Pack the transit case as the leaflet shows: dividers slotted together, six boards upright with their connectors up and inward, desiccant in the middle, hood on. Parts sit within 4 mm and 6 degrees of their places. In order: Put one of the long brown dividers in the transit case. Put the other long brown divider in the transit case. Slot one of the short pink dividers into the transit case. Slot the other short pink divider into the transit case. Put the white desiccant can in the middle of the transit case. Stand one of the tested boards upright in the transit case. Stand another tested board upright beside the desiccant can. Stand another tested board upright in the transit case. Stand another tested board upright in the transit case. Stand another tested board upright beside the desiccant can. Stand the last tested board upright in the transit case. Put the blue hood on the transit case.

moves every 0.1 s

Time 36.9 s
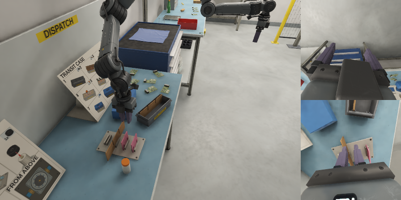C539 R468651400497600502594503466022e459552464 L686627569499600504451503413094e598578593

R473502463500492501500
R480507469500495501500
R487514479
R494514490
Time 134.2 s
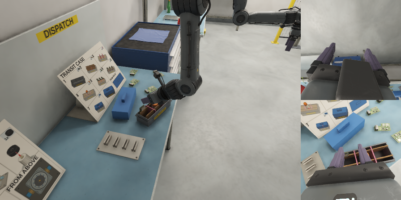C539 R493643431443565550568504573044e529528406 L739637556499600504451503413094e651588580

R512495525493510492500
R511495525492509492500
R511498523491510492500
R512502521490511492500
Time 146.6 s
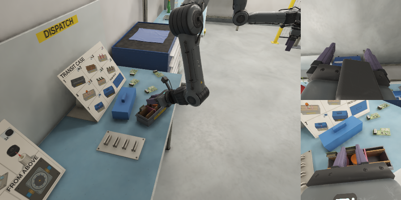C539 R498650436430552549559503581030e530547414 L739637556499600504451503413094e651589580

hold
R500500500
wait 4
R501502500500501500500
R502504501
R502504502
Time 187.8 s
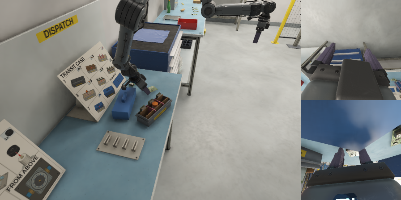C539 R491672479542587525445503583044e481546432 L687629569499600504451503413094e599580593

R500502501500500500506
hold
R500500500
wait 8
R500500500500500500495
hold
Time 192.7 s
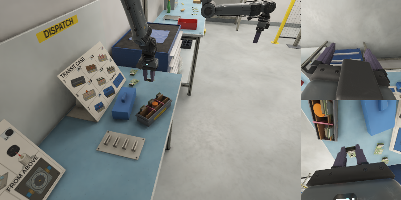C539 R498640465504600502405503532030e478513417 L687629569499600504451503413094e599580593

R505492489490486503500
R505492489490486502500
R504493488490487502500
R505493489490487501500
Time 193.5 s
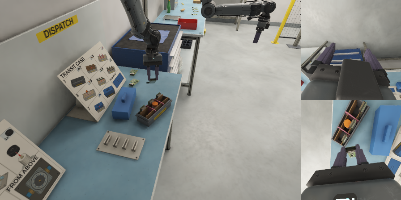C539 R504632456507596474401504489030e478516418 L687629569499600504451503413094e599580593

R507492489489486498500
R508491488490486497500
R506492487490486497500
R505496485489487497500e497519509
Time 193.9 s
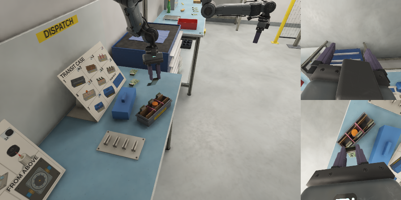C539 R507628452517591462405504468030e479522420 L687629569499600504451503413094e599580593

R504499485488488496500
R502500484488489495500e494515510
R502500484489489495500
R501500484489489495500e492506509
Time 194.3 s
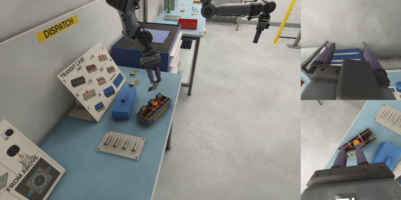C539 R508628446531582451413504451030e476529424 L687629569499600504451503413094e599580593

R503500484490489494500e488503510
R502500485490489493500e486501510
R503500484490489493500e487501510
R503499485491489493500e488500509
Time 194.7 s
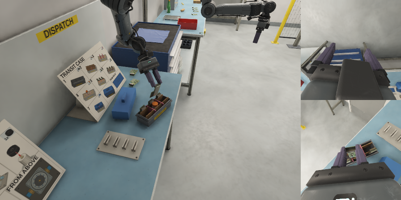C539 R509628439547570446422504437030e471529428 L687629569499600504451503413094e599580593

R503499485491489493500e490501508
R502499485491489492500e491502508
R503500486492489491500
R503500486492489491500e493504509
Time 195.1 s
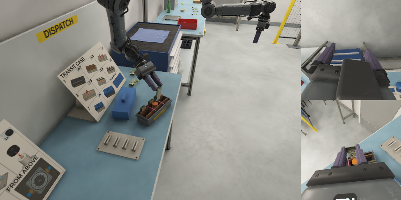C539 R509628434564556448435504424030e467530431 L687629569499600504451503413094e599580593

R502500486493490492500e491503511
R492505486496494496500
R485509484e493501507
R482510483
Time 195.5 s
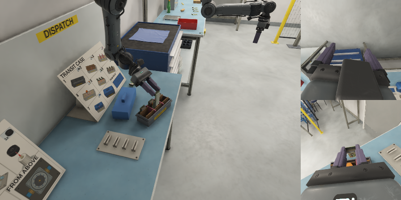C539 R505630427571549450441503419030e464532435 L687629569499600504451503413094e599580593

R481511484500500500500e492501509
R487512488
R493512494e494505511
R498507497
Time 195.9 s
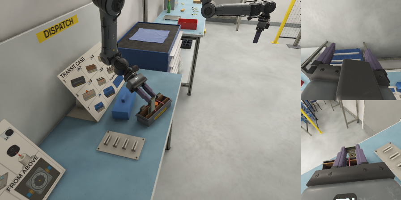C539 R500635422571549450441503419030e461533439 L687629569499600504451503413094e599580593

hold
hold
hold
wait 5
R500503500
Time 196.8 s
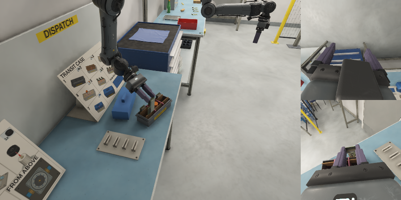C539 R500635422571549450441503419030e461534440 L687629569499600504451503413094e599580593

R500506500
R500508500501501499500e496505509
R500509500
R499510500
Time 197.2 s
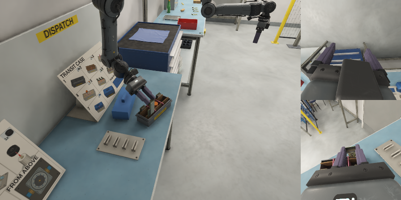C539 R500639422571549450441504420030e460536443 L687629569499600504451503413094e599579593

R501512500e497509511
R500513500
R498513501
R499512499
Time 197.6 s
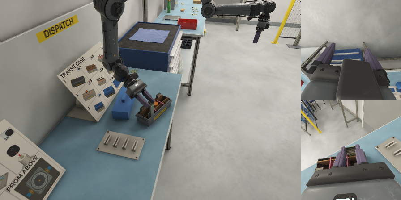C539 R500645422571549450441504420030e459540448 L687629569499600504451503413094e599580593

R500512499
R500510500
R499508500
R499507500
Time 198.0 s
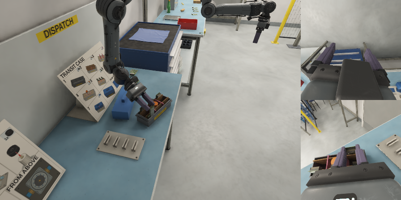C539 R500649422571549450441504420030e460544451 L687629569499600504451503413094e599580593

R500506500
hold
hold
hold
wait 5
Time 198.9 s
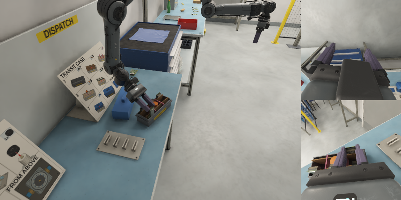C539 R500650422571549450441504420030e460546452 L687629569499600504451503413094e599580593

R499502501
R499503502500500499500
R500503502
R500502500
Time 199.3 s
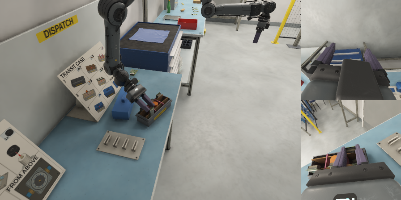C539 R499651423572548450441505420030e461547453 L687629569499600504451503413094e599580593

hold
R500501500
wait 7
R500500501500500500515
R500500501500500500511
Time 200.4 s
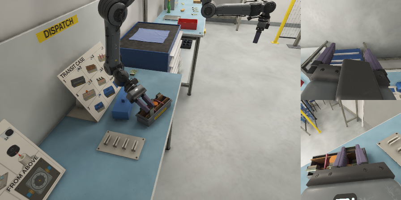C539 R499651423572549450441504420030e461547454 L687629569499600504451503413094e599580593

hold
hold
hold
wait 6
R500501500500500500495
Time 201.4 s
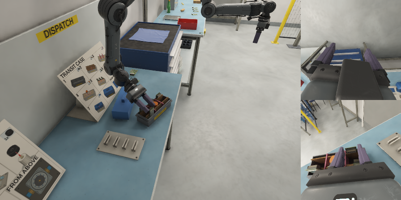C539 R499651423572549450441504420041e461547454 L687629569499600504451503413094e599580593

hold
hold
R500501500501500500505
R500500500
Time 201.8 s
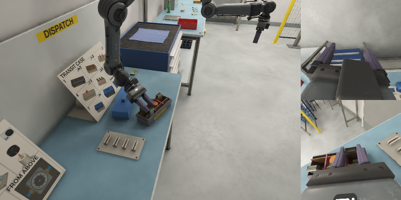C539 R499652423571549450441505420036e461547453 L687629569499600504451503413094e599580593

hold
hold
R500499500
R500498500
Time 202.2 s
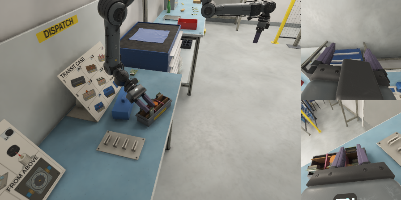C539 R499651423571549450441505420036e461547453 L687629569499600504451503413094e599580593

R500496500
R500494500
R500491500
R500489500
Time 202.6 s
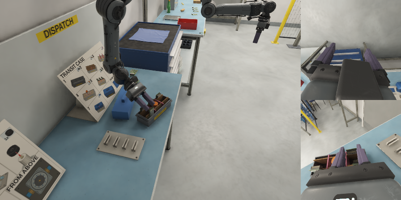C539 R499648423571549450441505420036e460544451 L687629569499600504451503413094e599580593

R501487500
R501488500
R500493500
hold
